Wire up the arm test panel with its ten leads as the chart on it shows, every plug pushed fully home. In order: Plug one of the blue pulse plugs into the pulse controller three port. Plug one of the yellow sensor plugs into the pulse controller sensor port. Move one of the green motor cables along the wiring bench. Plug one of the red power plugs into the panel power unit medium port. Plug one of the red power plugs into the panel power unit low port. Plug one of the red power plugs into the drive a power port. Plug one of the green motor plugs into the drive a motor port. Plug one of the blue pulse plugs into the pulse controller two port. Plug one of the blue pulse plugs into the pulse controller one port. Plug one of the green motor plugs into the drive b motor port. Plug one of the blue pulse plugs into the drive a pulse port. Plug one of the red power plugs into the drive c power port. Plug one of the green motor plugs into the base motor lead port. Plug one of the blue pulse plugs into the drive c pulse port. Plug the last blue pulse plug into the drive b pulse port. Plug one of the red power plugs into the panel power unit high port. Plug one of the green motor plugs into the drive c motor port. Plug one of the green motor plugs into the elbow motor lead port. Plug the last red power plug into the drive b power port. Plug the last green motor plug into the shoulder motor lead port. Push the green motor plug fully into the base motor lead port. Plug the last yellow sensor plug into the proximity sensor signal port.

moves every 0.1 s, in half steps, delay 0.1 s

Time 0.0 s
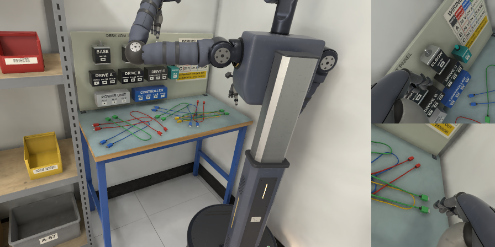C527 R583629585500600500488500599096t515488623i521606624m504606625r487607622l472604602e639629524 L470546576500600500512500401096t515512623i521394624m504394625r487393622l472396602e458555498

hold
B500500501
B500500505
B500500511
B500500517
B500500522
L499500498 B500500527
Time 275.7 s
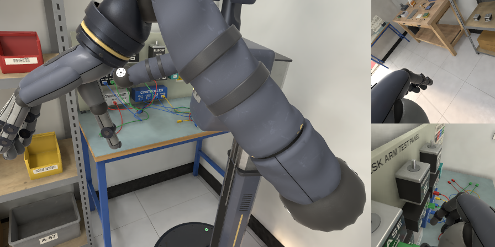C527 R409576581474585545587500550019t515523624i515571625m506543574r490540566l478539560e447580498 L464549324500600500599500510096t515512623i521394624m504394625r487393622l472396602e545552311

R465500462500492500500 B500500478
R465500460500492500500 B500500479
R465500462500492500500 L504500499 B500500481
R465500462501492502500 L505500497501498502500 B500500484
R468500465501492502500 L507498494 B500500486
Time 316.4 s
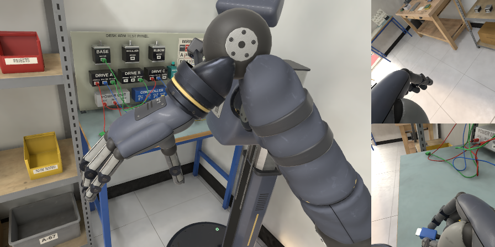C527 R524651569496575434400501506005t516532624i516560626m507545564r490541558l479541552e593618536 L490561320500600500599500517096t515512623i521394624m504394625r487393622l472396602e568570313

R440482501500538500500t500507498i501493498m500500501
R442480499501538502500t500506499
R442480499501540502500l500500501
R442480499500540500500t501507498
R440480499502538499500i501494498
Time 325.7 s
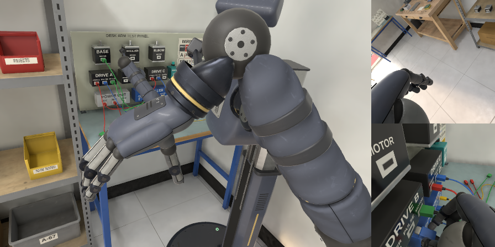C527 R437619604468579553585500552005t516532625i516560625m507544565r490542558l479541553e485624523 L490561320500600500599500517096t515512623i521394624m504394625r487393622l472396602e568570313

hold
hold
hold
hold
hold
hold
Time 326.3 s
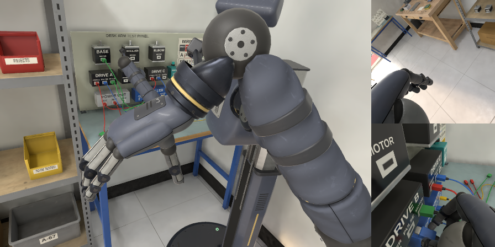C527 R437619604468579553585500552005t516532625i516560625m507544565r490542558l479541553e485624523 L490561320500600500599500517096t515512623i521394624m504394625r487393622l472396602e568570313

hold
hold
hold
hold
hold
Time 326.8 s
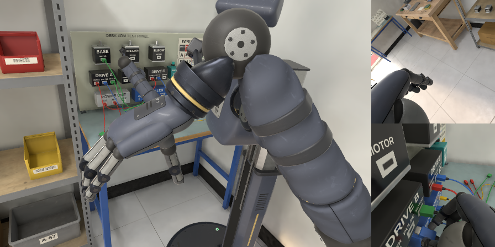C527 R437619604468579553585500552005t516532625i516560625m507544565r490542558l479541553e485624523 L490561320500600500599500517096t515512623i521394624m504394625r487393622l472396602e568570313

hold
hold
hold
hold
hold
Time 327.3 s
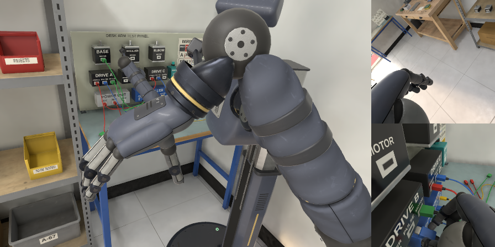C527 R437619604468579553585500552005t516532625i516560625m507544565r490542558l479541553e485624523 L490561320500600500599500517096t515512623i521394624m504394625r487393622l472396602e568570313

hold
hold
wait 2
R500500500499502498500
R496500501496506493500
R495502503491510488500e469470502
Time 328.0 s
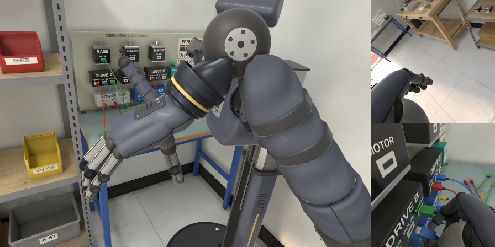C527 R437619604470579553586499551005t516532625i516560625m507544565r490542558l479541553e484622523 L490561320500600500599500517096t515512623i521394624m504394625r487393622l472396602e568570313

R493502506488514485500e458458496
R491502506488512485500e457454495
R491500506491508490500e470464495
R494500508e483480496
R495498512e490488503
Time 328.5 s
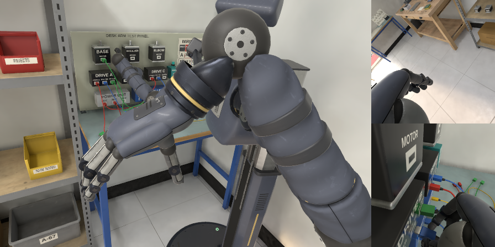C527 R435620605484587547590494543005t516532625i516560625m507544565r490542558l479541553e475613522 L490562320500600500599500517096t515512623i521394624m504394625r487393622l472396602e568571313

R493496512
hold
Rt502508497i501493498
Rt502507498
Rt502508498i501492498
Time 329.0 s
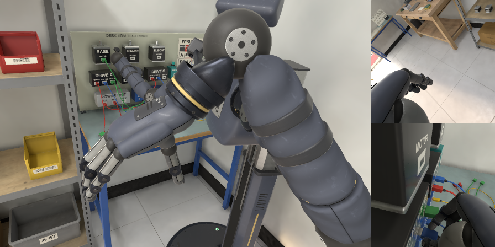C527 R434619607484587547590494543005t515533624i515560626m507544565r490542558l479541553e474612523 L490561320500600500599500517096t515512623i521394624m504394625r487393622l472396602e568570313

Rt502509497i501490497m500500499r500501499l500500499
Rt503511497i502489497r500501498
Rt503512496i502487496
Rt503513496i502486495m500501499l500500499
hold
